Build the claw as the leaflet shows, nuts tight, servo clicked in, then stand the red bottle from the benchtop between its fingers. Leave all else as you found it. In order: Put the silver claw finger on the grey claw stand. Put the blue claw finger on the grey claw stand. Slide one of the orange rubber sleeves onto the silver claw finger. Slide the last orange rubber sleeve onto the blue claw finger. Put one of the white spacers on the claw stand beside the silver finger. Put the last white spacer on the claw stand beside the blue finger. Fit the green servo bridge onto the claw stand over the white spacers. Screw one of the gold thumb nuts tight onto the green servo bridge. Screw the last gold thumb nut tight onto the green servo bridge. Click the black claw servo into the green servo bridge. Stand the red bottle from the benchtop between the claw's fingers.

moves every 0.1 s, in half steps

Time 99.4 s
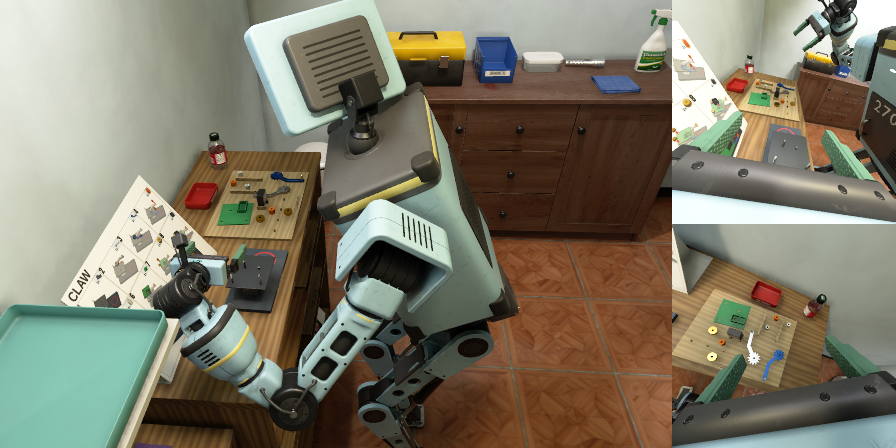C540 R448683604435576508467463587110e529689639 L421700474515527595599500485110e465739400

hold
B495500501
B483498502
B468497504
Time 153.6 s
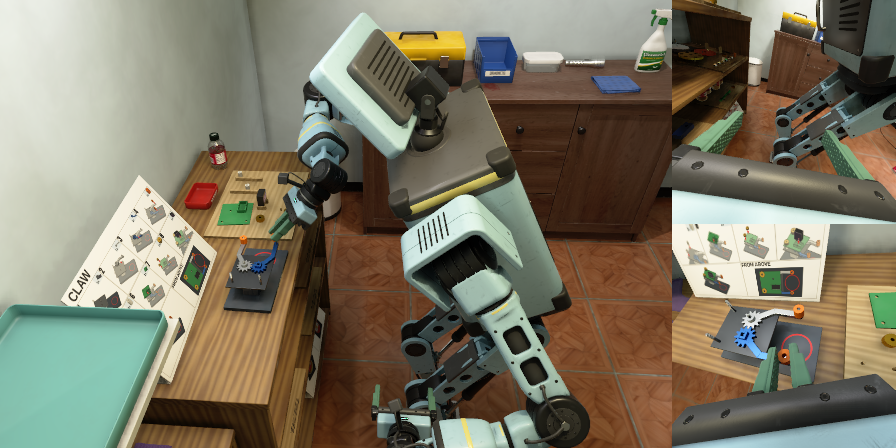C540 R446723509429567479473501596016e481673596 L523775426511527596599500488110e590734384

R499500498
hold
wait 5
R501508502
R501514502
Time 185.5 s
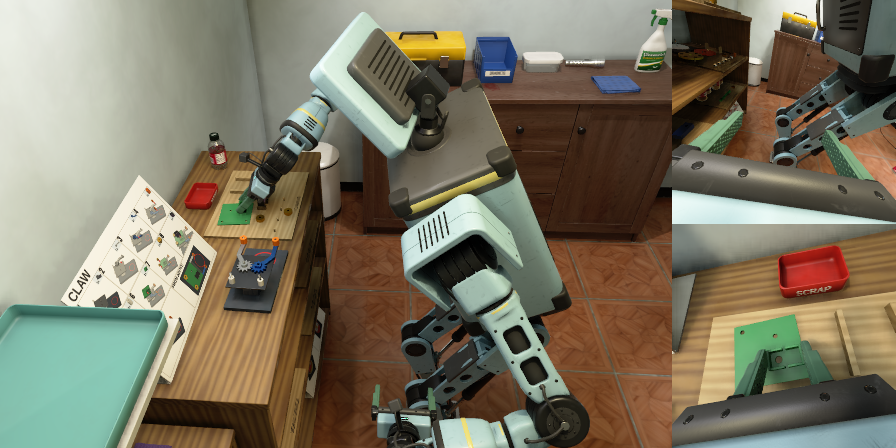C540 R413742570432574501501500600046e500670620 L523775426511527596599500488110e590734384

R499448498
R503430491
R510422472
R517426450500502500500
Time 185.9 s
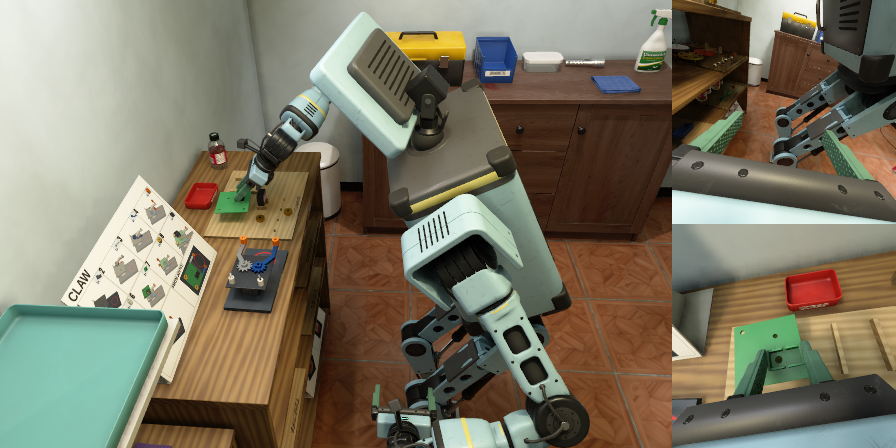C540 R414729568432573500501501600046e502664621 L523775426512527596599500488110e590734384

R526446426500504500500e477462469
R532468412500506500500
R537484406
R536490404500504500500
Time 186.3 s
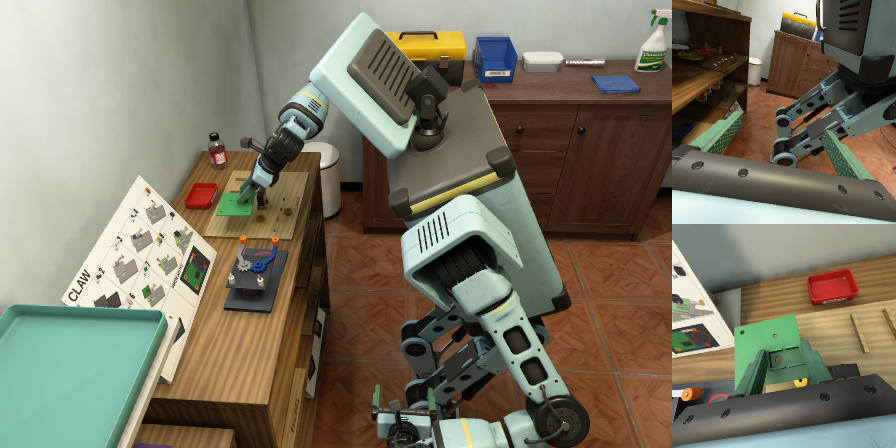C540 R420720552432573502504501600046e495658612 L523775426512527596599500488110e590734384

R536494404502504499500
R537494402502504499500e451478419
R537494402500504500500
R536492402500504500500
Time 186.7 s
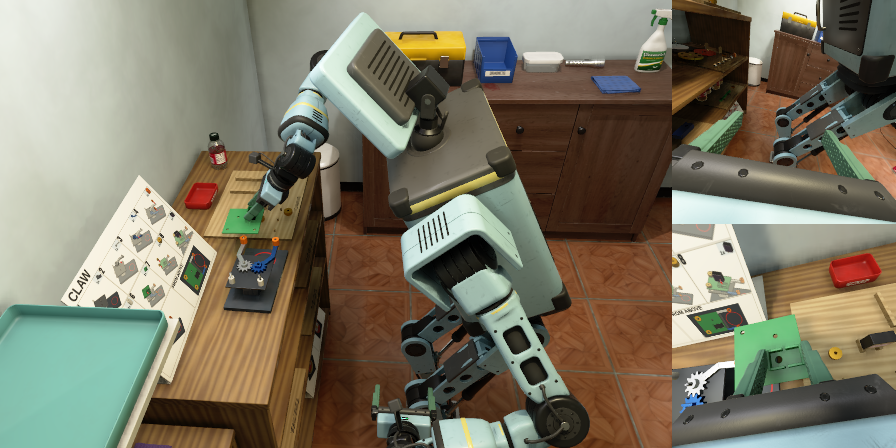C540 R429719531433574505507500600046e485654596 L523775426512527596599500488110e590734384

R536492404500504500500
R536492404500504500500
R537494402500504500500
R536494402500504500500e480492399
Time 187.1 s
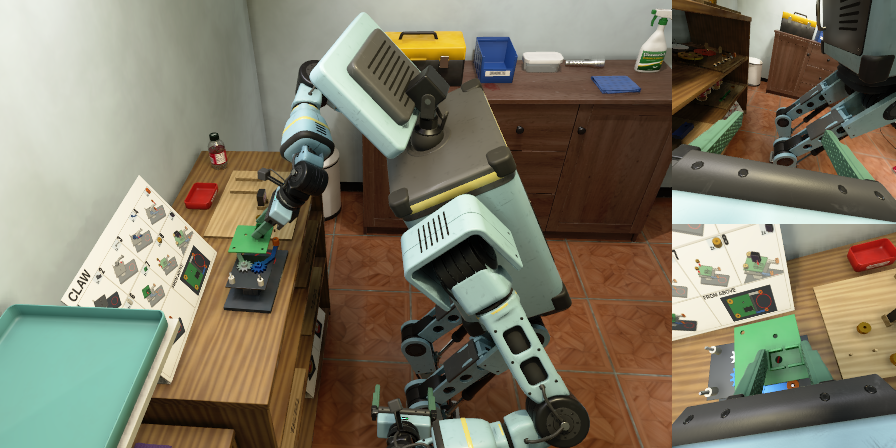C540 R438718507433574508511500599046e477653576 L523775426512527596599499488110e590734384

R534494411500504500500e487494403
R530494425500504500500e494494418
R520504451e495506447
R508510479e496510476
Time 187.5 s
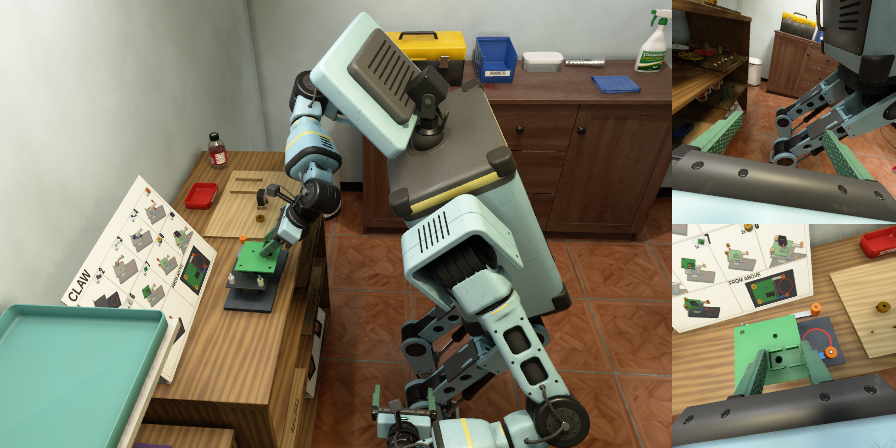C540 R444717491433574510514499599046e475652559 L523775426512527596599500488110e590734384

R501510496e499506490
hold
R500500500
hold
hold
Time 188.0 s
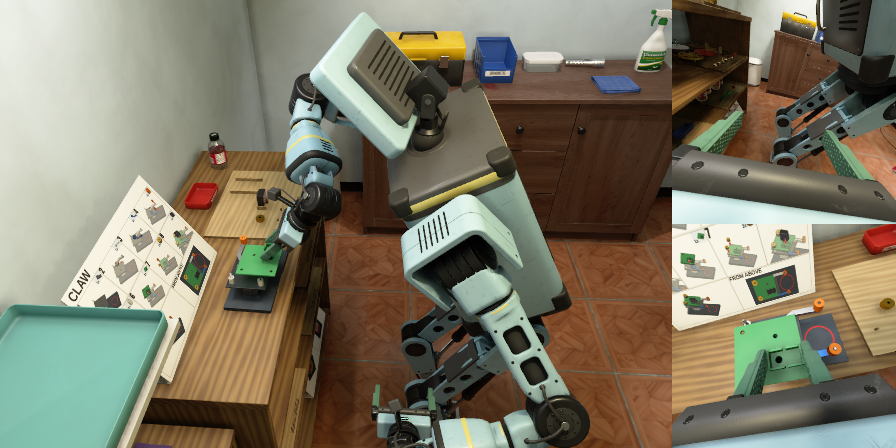C540 R444718490434574510514500599046e475653558 L523775426511527596599500488110e590734384

hold
hold
R492500501
R483502499500502500500
R475504500499502498500
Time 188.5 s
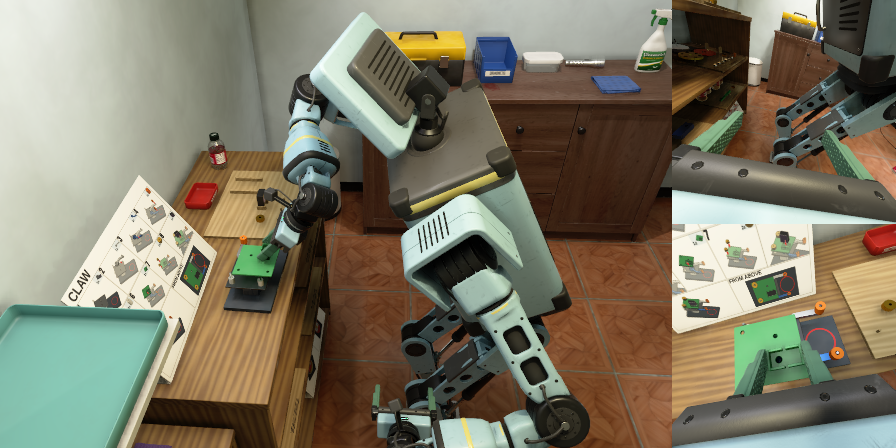C540 R442719490434574510515500599046e475653558 L523775426511527596599500488110e590734384

R471504501
R473504502
R481504500
R489502499
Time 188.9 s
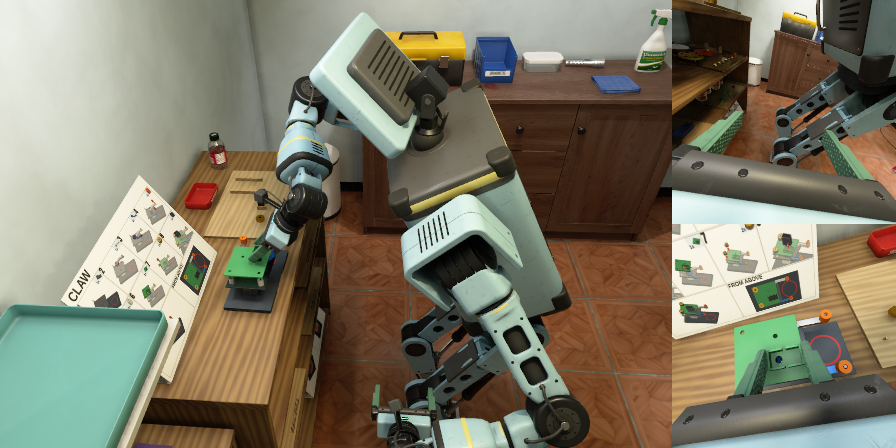C540 R437720491434575510515500599046e474655558 L523775426512527596599500488110e590734384

hold
R500504500
R502508499
R502514499
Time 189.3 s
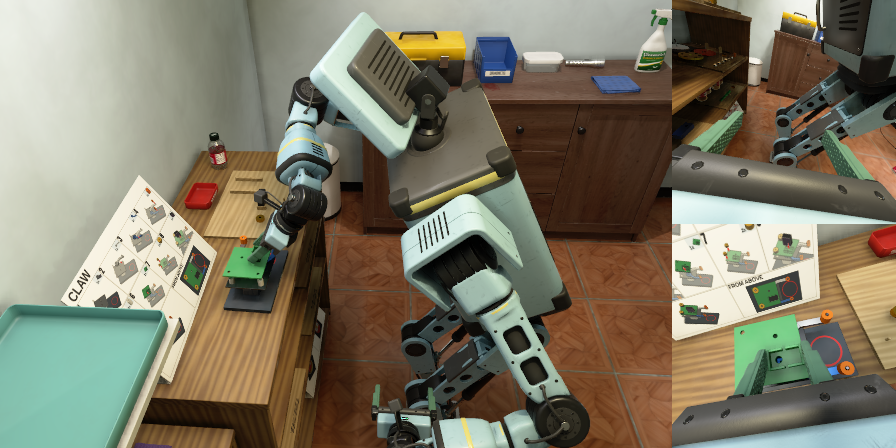C540 R436720490434574510515500599046e474655558 L523775426512527596599500488110e590734384

R502520499499500498500
R502526499
R502528499
R502526499
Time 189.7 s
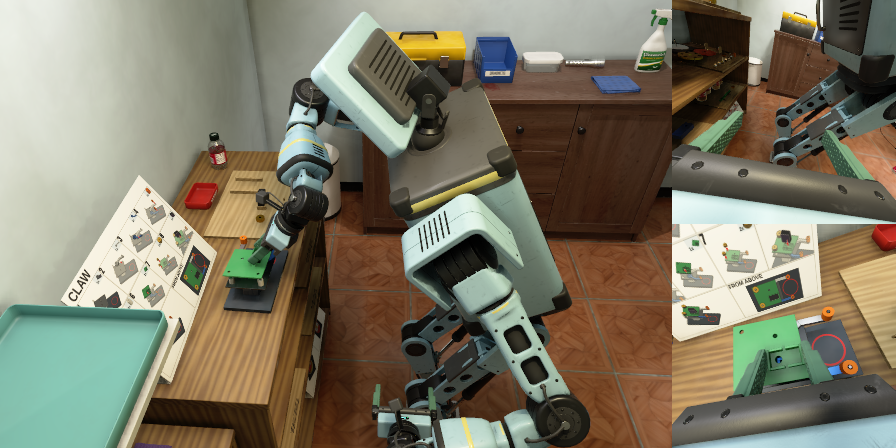C540 R437721490433574507515504599046e474657559 L524775426512527596599500488110e590734384

hold
hold
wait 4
R502516499
R502508499
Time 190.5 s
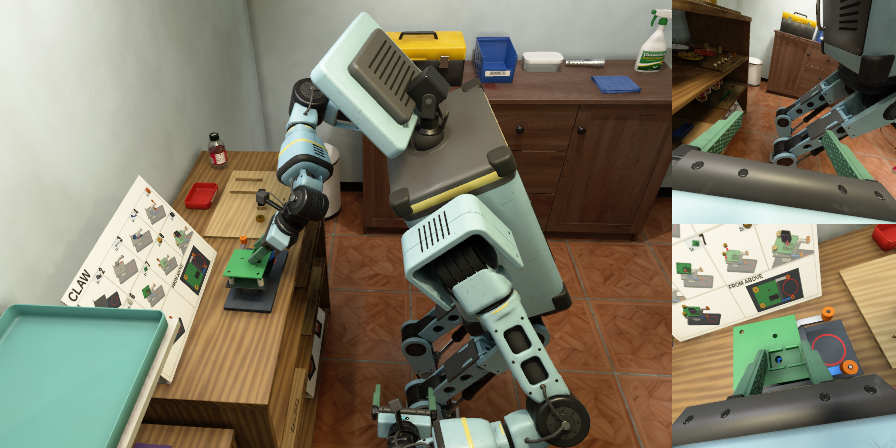C540 R437721490433574507515504599046e474657560 L524775426511527596599500488110e590734384

R502500499
R502492499
R504490501
R503490501
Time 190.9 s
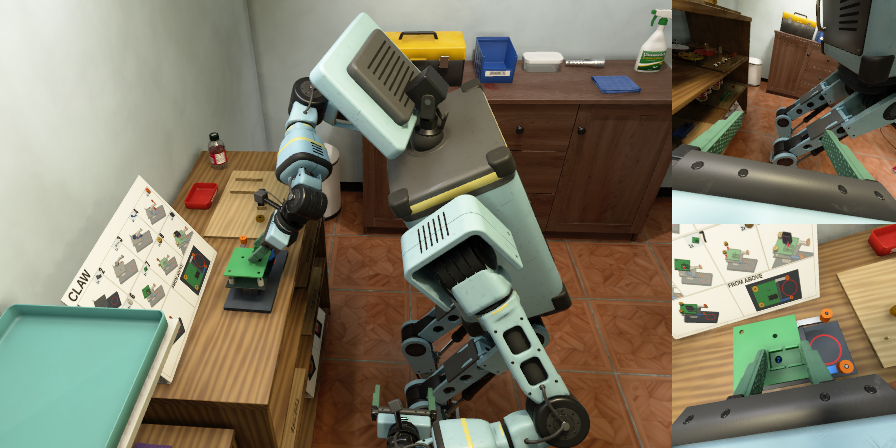C540 R437720491434575510515500599046e474656559 L523775426511527596599500488110e590734384

R503494501
hold
hold
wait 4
R500500500502500499500
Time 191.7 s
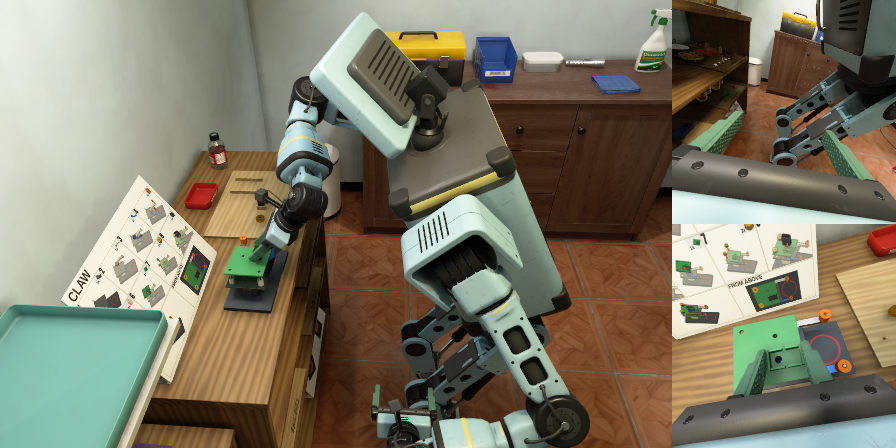C540 R437719491434575510515500599046e474655559 L523775426512527596599500488110e590734384

R498500501504500499500
R497500499506500500500
R497500499506498500500
R500500500
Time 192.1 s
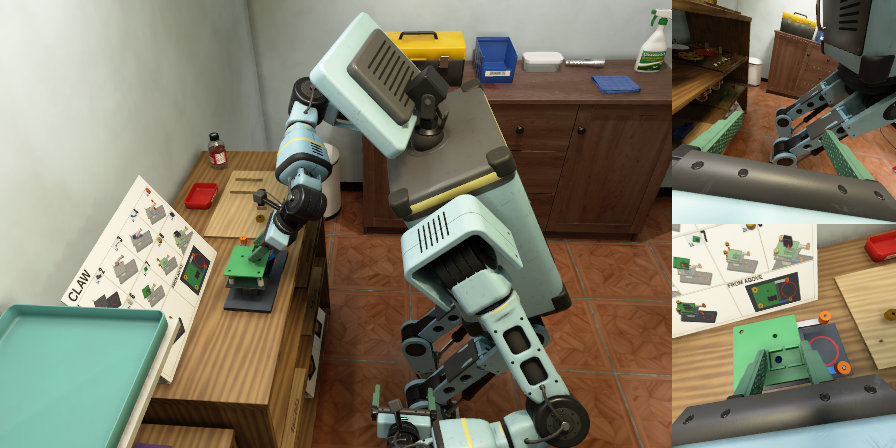C540 R437719491435575512514496599046e474655557 L523775426512527596599500488110e590734384

hold
R500504500
R500510500
R502516499
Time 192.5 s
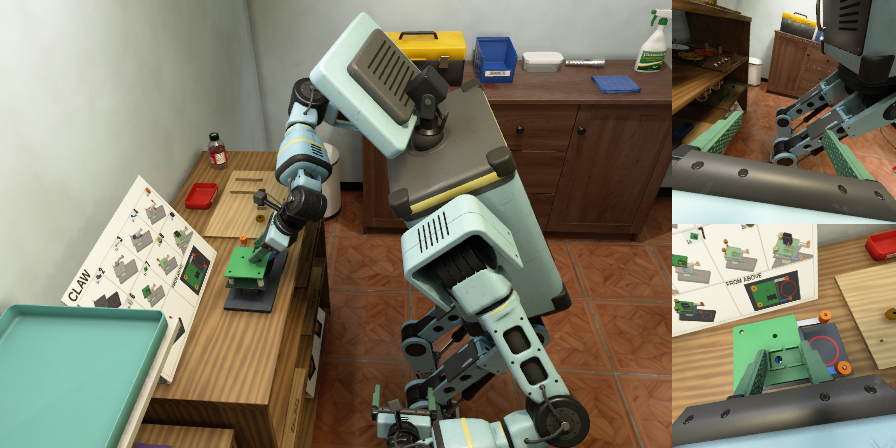C540 R437721491435575512514496599046e474655557 L523775426511527596599500488110e590734384

R502518499
R500518500
R500516500
hold
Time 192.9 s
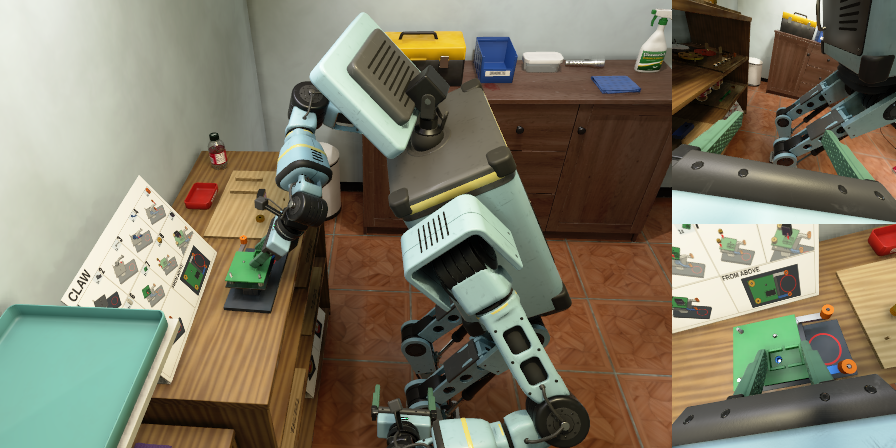C540 R437724491435575512514496599046e474657557 L523775426511527596599500488110e590734384

R500502500
hold
hold
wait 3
R500502500500500500515
